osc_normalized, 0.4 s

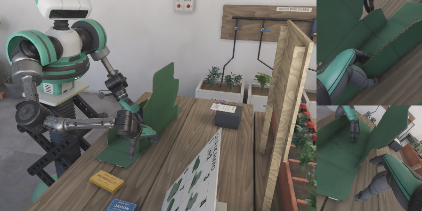R 540 -242 840, -5 15 -99, 17 98 14, 96, tips 21 -11 123, 21 107 124, 4 110 125, -13 110 121, -30 107 100. L 397 -33 798, 1 0 -100, -97 23 -1, 69, tips 18 -19 124, 21 -104 125, 4 -102 126, -13 -105 122, -28 -102 104. Base. Camera 906 -1038 1406, -32 86 -41, 94 35 0

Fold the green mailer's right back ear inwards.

[-0.053, -0.001, -0.010, -0.015, 0.035, -0.125, -1.00, -0.024, -0.001, 0.004, 0.000, 0.000, 0.000, 0.000, 0.000, 0.000, 0.000, 0.000, 0.000, 0.003, -0.013, 0.008, 0.000, 0.000, 0.000, 0.000, 0.000, 0.000, -0.41, 0.000, 0.000, 0.000, 0.000, 0.000, 0.000, 0.000, 0.000, 0.000, 0.000, 0.000, 0.000, 0.000, 0.000, 0.000, 0.000, 0.000, 0.000]
